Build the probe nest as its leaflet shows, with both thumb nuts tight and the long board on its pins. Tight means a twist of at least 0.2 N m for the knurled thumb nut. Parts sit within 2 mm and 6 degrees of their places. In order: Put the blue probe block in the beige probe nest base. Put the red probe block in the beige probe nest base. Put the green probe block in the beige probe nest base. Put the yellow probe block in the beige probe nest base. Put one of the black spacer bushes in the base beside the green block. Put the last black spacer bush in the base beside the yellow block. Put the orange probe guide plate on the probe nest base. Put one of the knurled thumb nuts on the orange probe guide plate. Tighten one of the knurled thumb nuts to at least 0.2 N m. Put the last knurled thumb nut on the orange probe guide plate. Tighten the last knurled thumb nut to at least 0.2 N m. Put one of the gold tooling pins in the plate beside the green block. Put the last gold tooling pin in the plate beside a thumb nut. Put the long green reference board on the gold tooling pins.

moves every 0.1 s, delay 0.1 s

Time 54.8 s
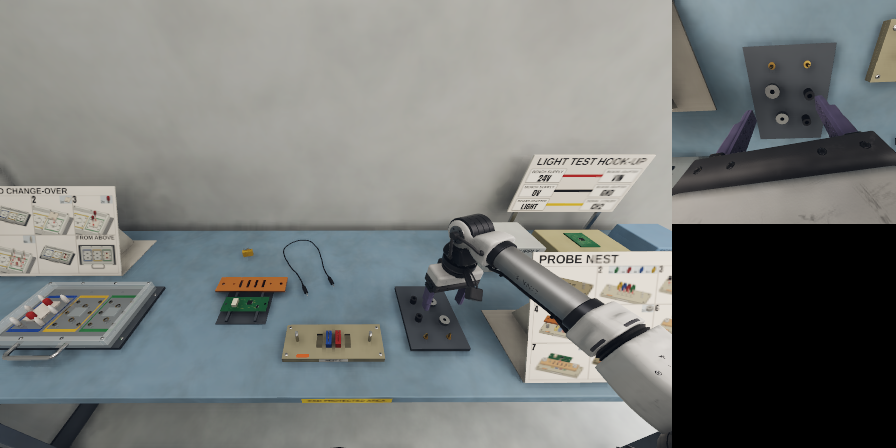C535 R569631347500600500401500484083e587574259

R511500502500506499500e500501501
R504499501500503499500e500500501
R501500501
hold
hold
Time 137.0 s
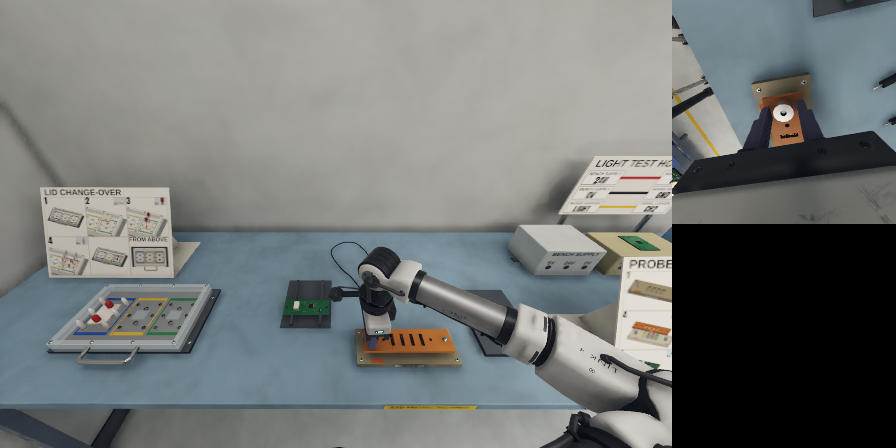C535 R519640331500600500485500599035e586578269

R500501500500443500500
R500500500500444500500e501505499
R500500500500444500500
R500500500500443500500
R500500500500443500500
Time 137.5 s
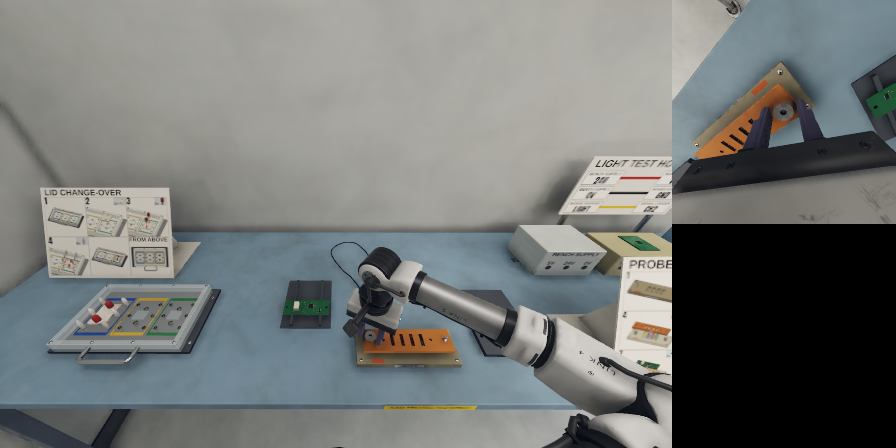C535 R520640331500600500406500535035e586580269

R500500500500443500500e500504500
R500500500500444500500
R500500500500444500500
R500500500500443500500
R500500500500443500500
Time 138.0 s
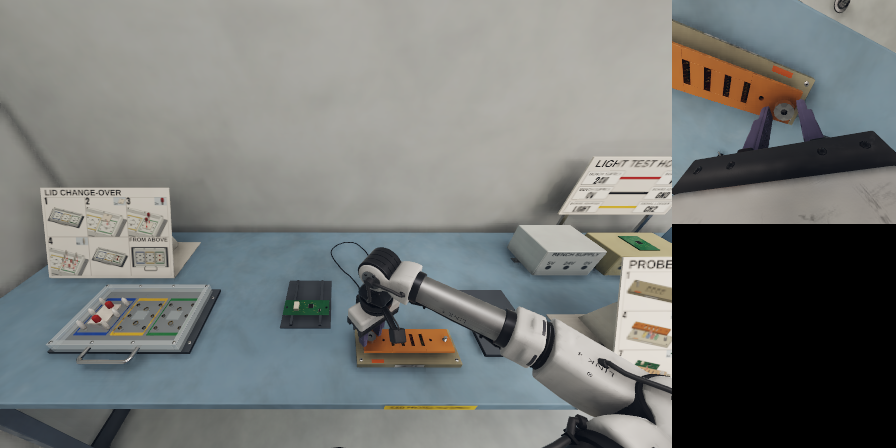C535 R520640331500600500423500436035e586581269

R500500500500444500500e499503501
R500500500499444500500
R500500500499443500500
R500500500500443500500
R500500500500444500500e501505499
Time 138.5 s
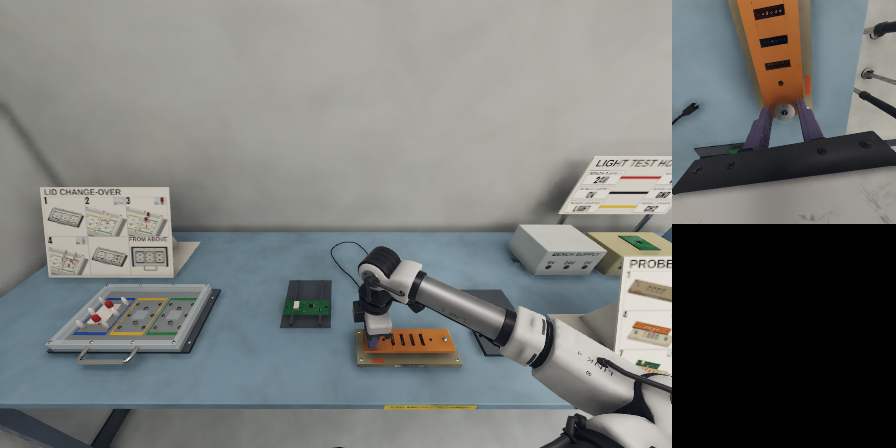C535 R520640331500600500519500402035e586581269

R500500500500444500500
R500500501500443500500
R500500500500443500500
R500500500500444500500
R500500500499444500500e501504500
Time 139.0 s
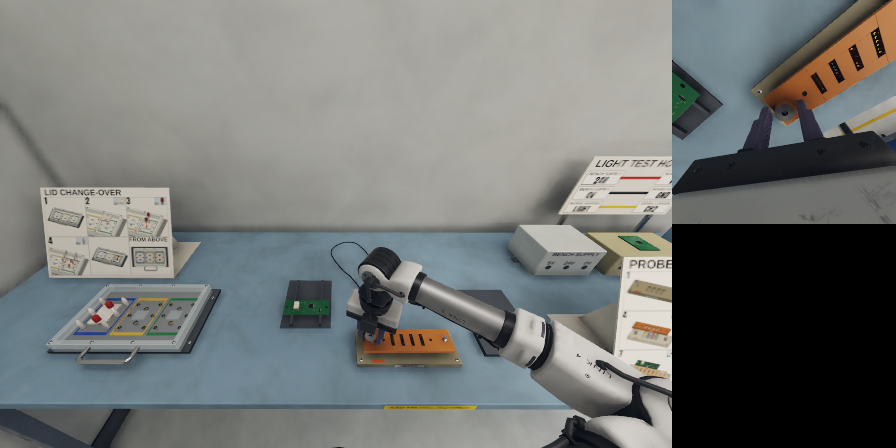C535 R520640331500600500595500468035e586582269

R500500500499447500479
R500500500500467500500
R500500500500488500500
hold
hold
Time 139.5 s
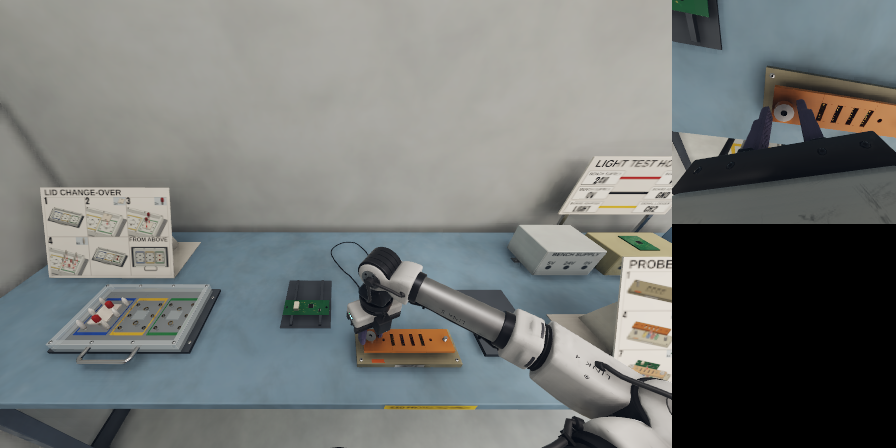C535 R520640331500600500592500538035e586583269

hold
R500500500500504500500
R500500500500524500500
R500500500500545500500
R500500500500554500500
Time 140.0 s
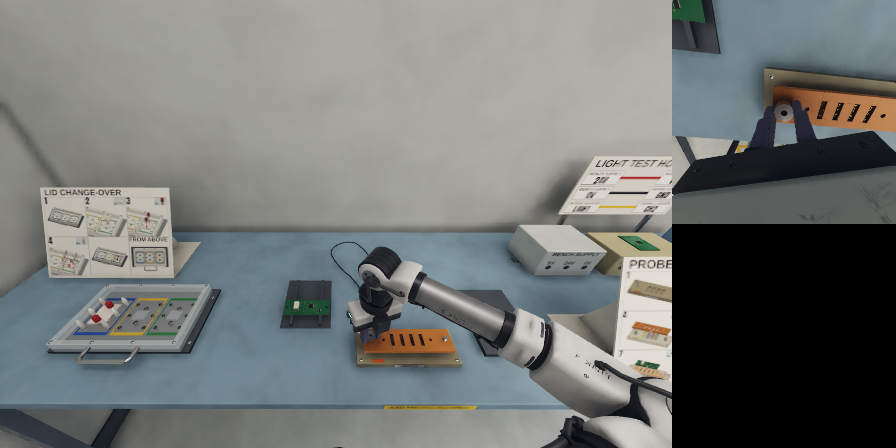C535 R520640331500600500597500524024e586583269

R500500500500556500500e499501501
R500500500500557500500
R500500500500557500500
R499500500500556499500
R499500500500556499500
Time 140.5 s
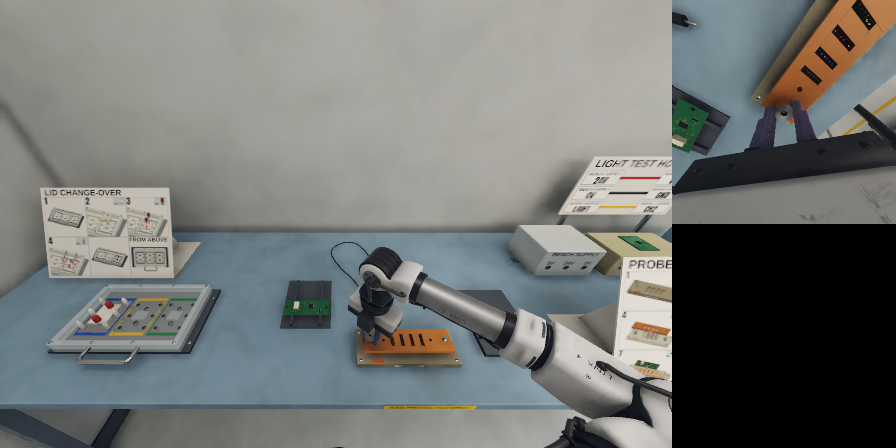C535 R520640331499600500570500429024e586582269

R499500500500557500500e500500500
R499500501500557500500
R499500501500556500500
R499500501501556500500e500502500
R499500501501557500500
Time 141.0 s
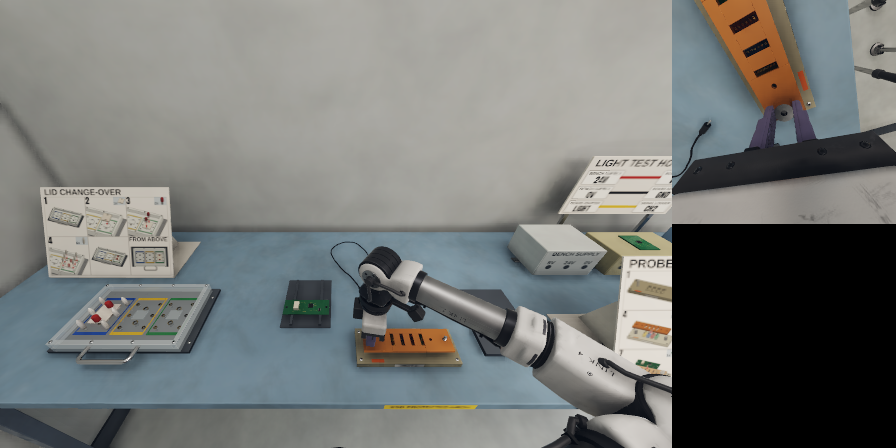C535 R520640331500600500473500404024e586580269

R499500501500557500500
R499500501500557500500
R499500502501556500500
R499500502501556500500
R500500502501557499500
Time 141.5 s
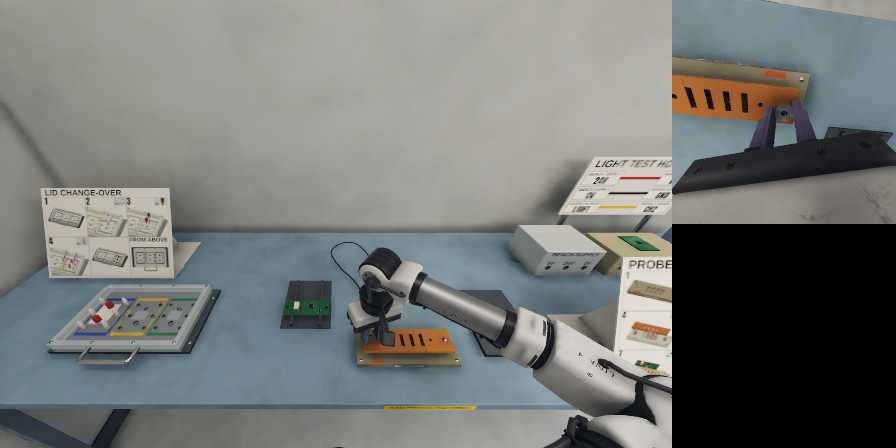C535 R520641330500600500403500477024e586581269

R500500502500557499500e501500500
R500500502500557499500
R500500502501557499500
R500500502501556499500
R500500501500556500500e501500499
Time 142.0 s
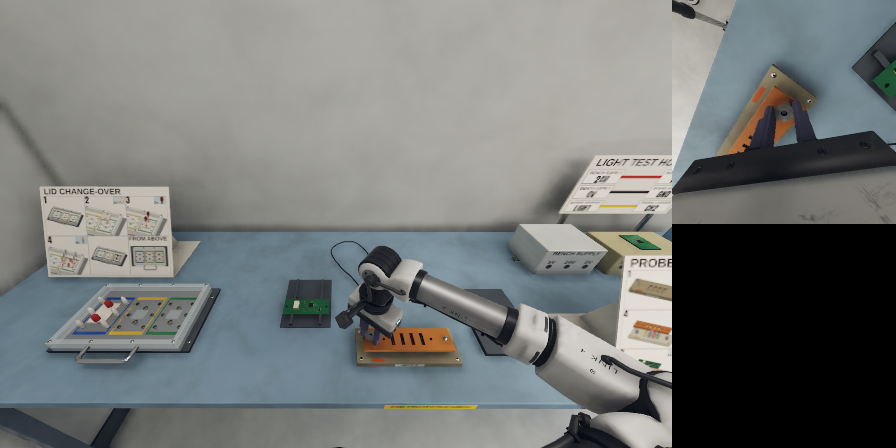C535 R519640330500600500432500573024e586578269

R500500501500557500500
R501500501500557500500
R501500501500553499500
R501500501500533499500
R500500501500512500500
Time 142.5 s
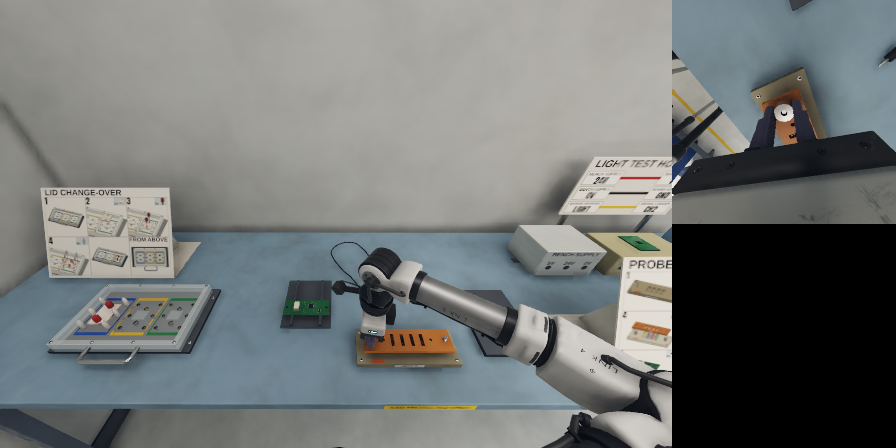C535 R520641331500600500528500596024e586578269

hold
hold
R501500500500500500515
R501500500500500500511
hold
hold
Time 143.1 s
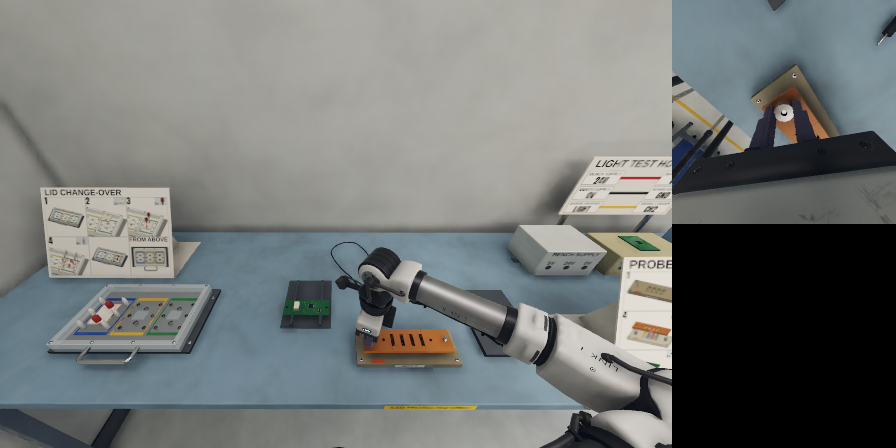C535 R520641331500600500539500592025e586577269

hold
hold
R499500500500496500500e500505501
R499500500500476500500
R500500500500455500500
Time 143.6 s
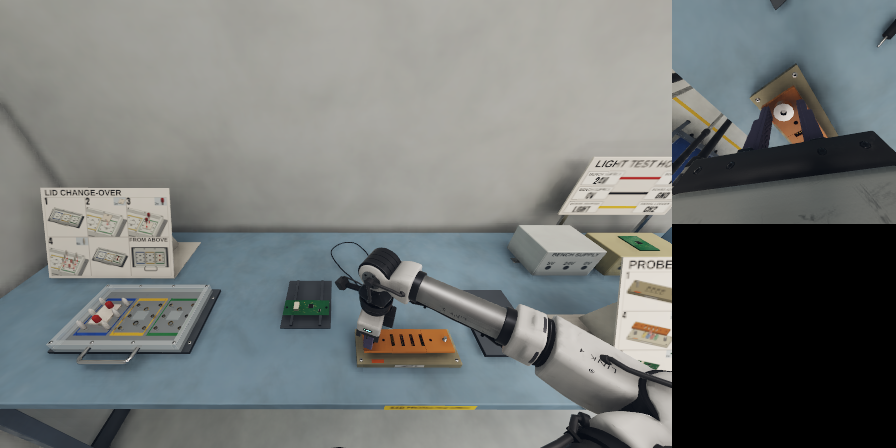C535 R519641331500600500533500594035e586579269

R501500500500445500500
R500500500500444500500
R500500500500444500500e500504500
R500500500500443500500
R500500500500443500500
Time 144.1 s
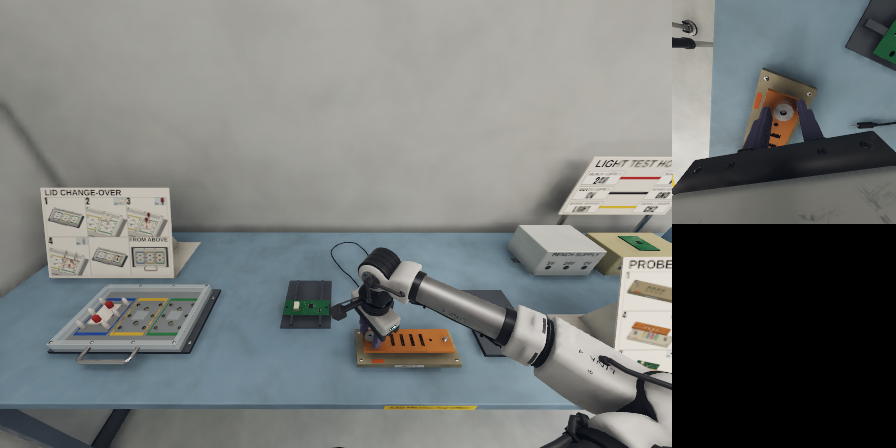C535 R520640331500600500437500578035e586579269

R500500500500444500500
R500500500500444500500
R500500500500443500500e500505500
R500500500500443500500
R500500500500444500500
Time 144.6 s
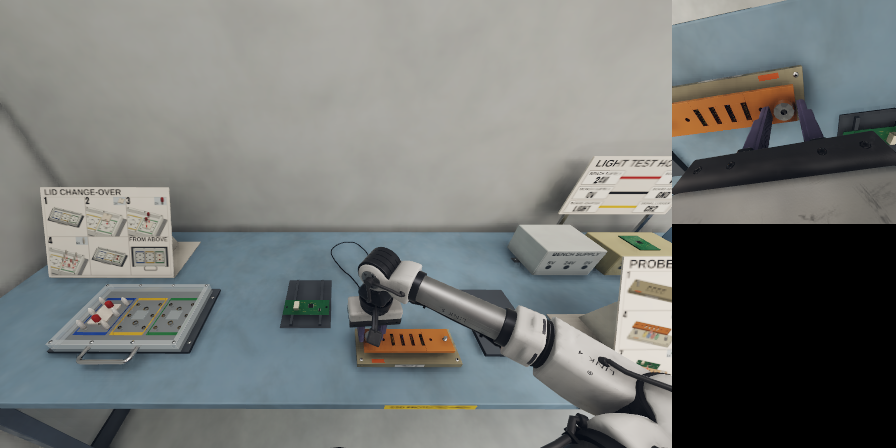C535 R520640331500600500401500483035e586580269

R500500500500444500500
R500500500500443500500
R500500500499443500500
R500500500499444500500e500504501
R500500500500444501500
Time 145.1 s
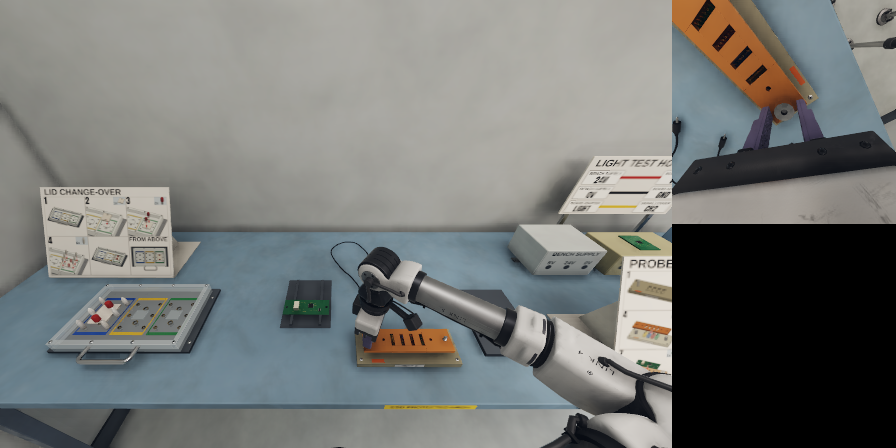C535 R520640331500600500466500406035e586580269

R500500500500443501500
R500500500500443500500
R500500500500443500500
R500500500500444500500
R500500500500444500500e500505501
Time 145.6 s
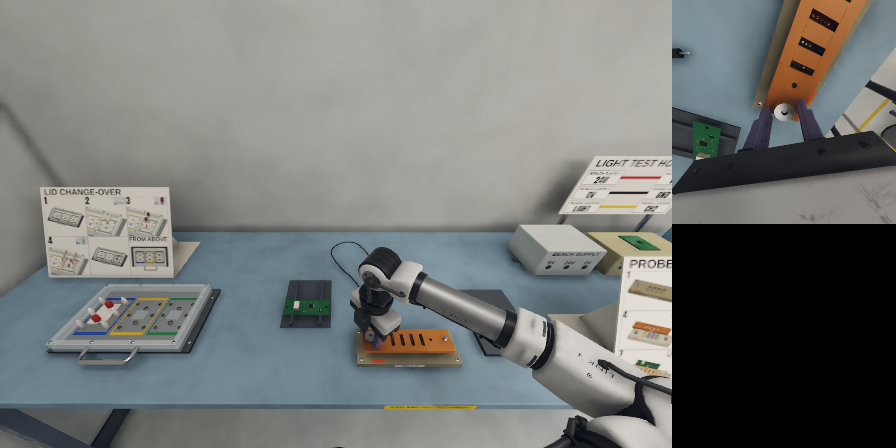C535 R520640331500600500566500425035e586581269

R500500500500443500500
R500500501500443500500
R500500500500444500500
R500500500500448500479
R500500500500467500500
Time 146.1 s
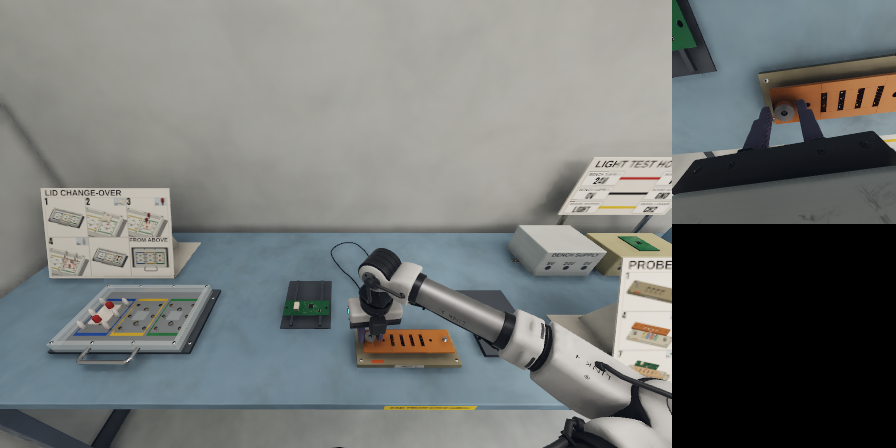C535 R520641331500600500598500519035e586583269

R500500500500488500500
hold
R500500500500504500500
R500500500500523500500e500504500
R500500500500544500500
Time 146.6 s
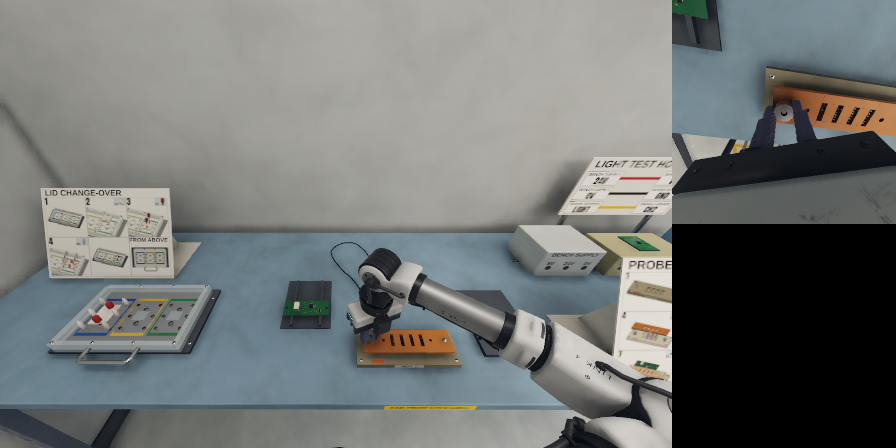C535 R520641331500600500595500532024e586582269

R500500500500555500500
R500500500500557500500
R500500500500557500500
R500500500500556500500e500501500
R499500500500556500500
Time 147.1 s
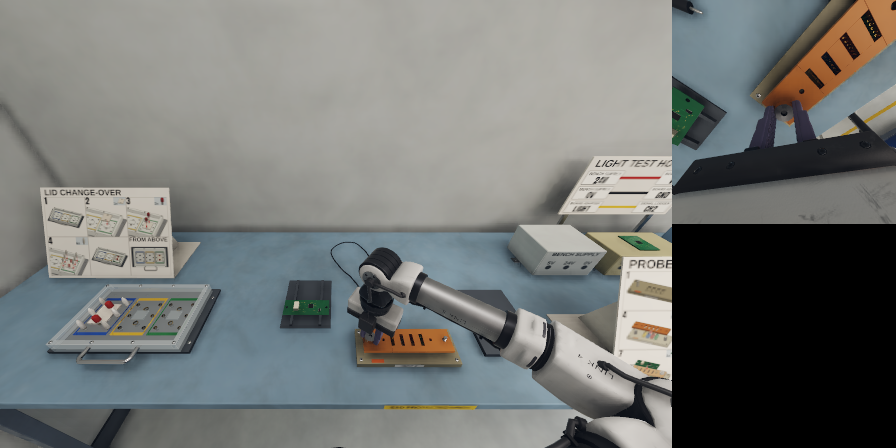C535 R520641331500600500577500436024e586582269

R499500500500557500500
R499500500500557500500
R499500500500556500500
R499500501500556500500e500500501
R499500501500557500500
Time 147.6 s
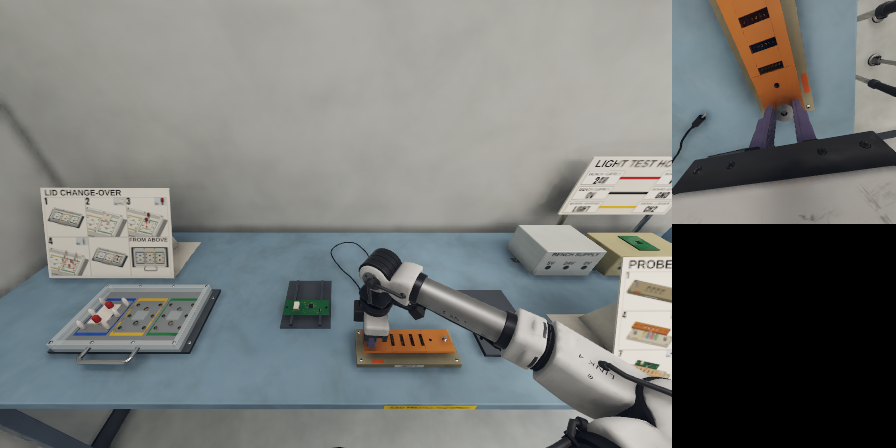C535 R520641330500600500483500401024e586581269

R499500501500557500500
R499500501500557500500
R499500501500557500500e499500502
R499500502500556500500
R499500502500556500500
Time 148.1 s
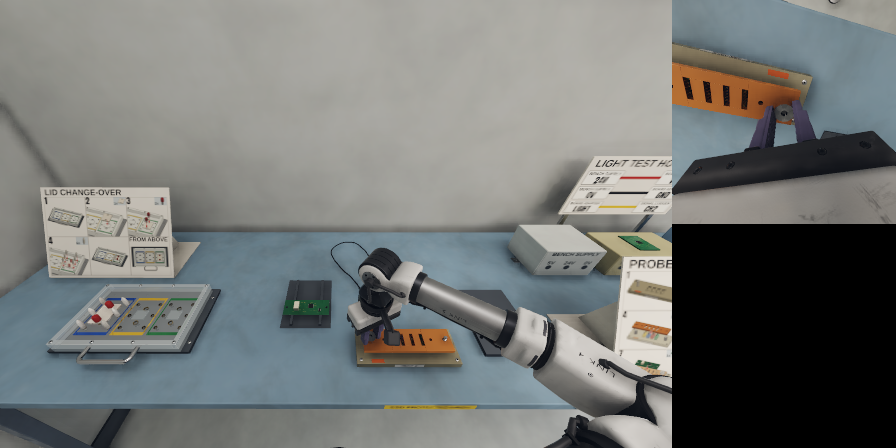C535 R520640330500600500406500467024e586580269

R499500502501557500500
R500500502501557500500e499500501
R500500502500557500500
R500500502500557500500
R500500502500556499500
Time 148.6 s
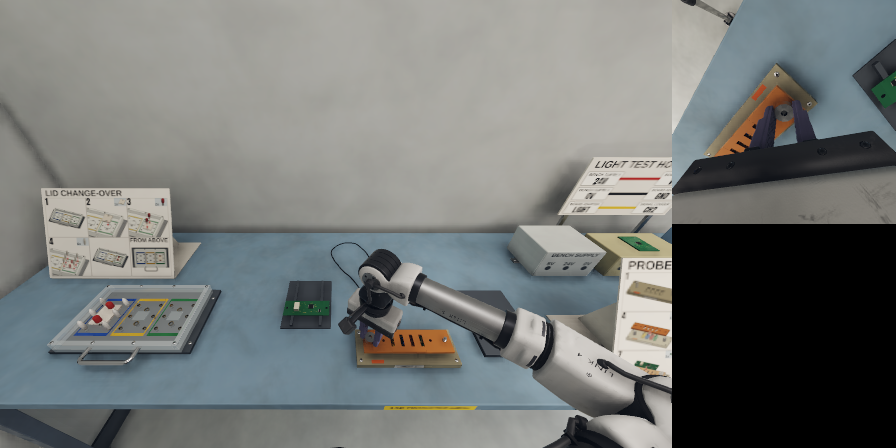C535 R520641330499600500425500566024e586581269

R500500502500556499500
R501500501500557499500e501500499
R501500501500557499500
R501500501500553499500
R501500501500533499500
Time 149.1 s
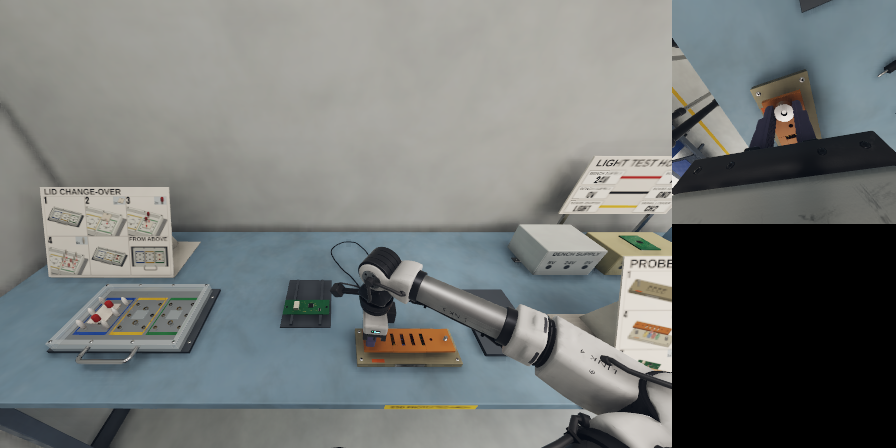C535 R519640330500600500519500598024e586579269

R501500501500512500500
hold
hold
R501500500500500500515
R501500500500500500511
hold
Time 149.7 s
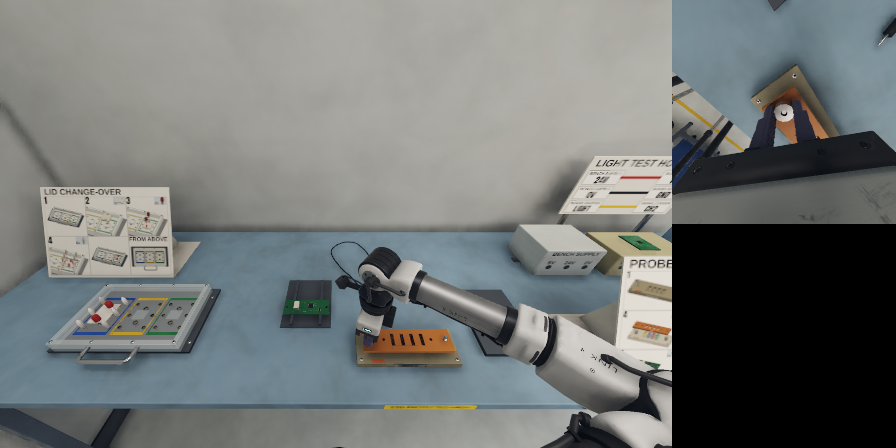C535 R519640331499600500539500592024e586578269

hold
hold
hold
R499500500500487500500
R500500500500464500500
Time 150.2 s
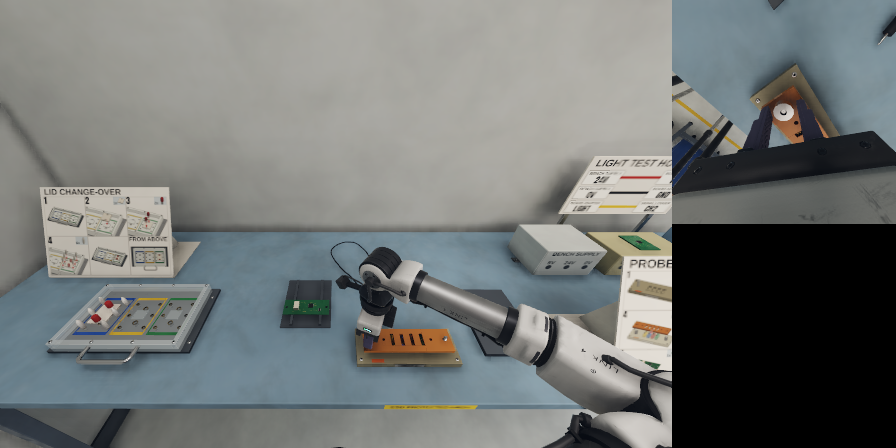C535 R520640331500600500537500593035e586578269

R500500500500448500500e500505501
R500500500500444500500
R500501500500443500500
R500501500500442500500
R500500501500442500500e501502499
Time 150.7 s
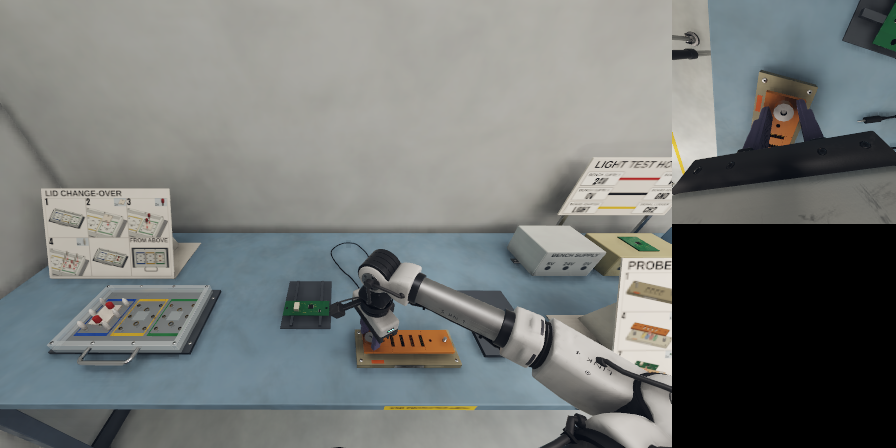C535 R520642331500600500444500583035e586580269

R500499500500443500500
R500499500500443500500
R500499500500443501500
R500501500500443501500
R500500500500443500500
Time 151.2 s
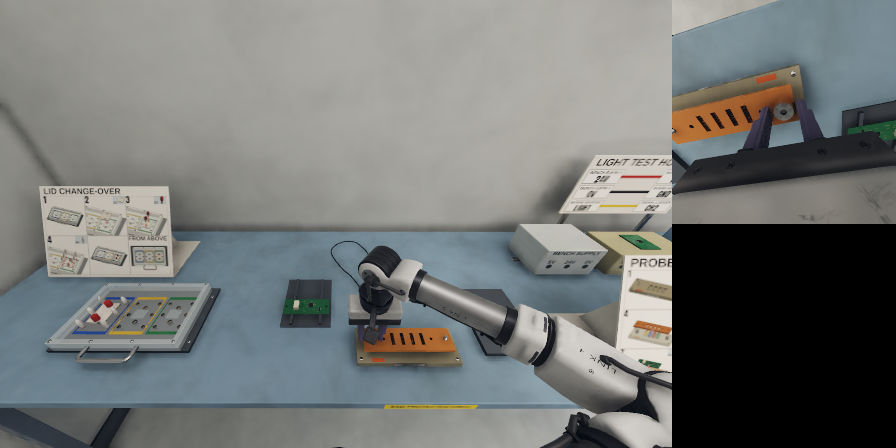C535 R520640331500600500400500491035e586579269

R500500500500443500500
R500500500500442500500e501505499
R500500500500442500500
R500500500500443500500
R500500500500443500500
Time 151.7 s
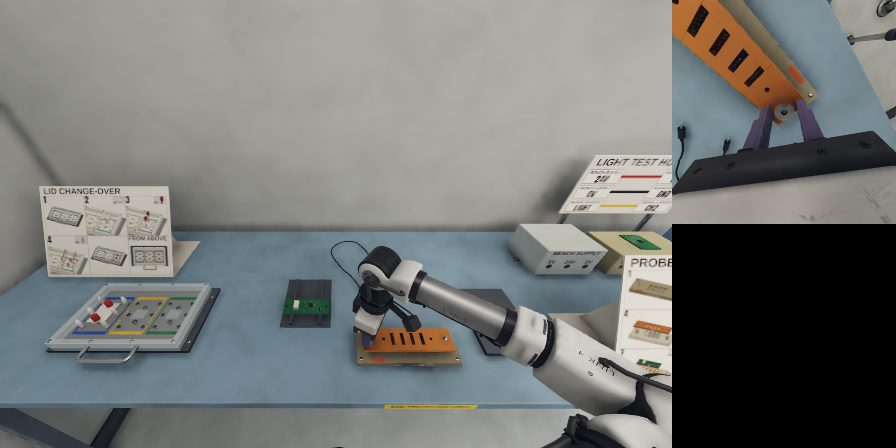C535 R520640331500600500461500408035e586580269

R500500500500443500500
R500500500500443500500
R500500500499443500500
R500500500499443500500
R500500500500442500500
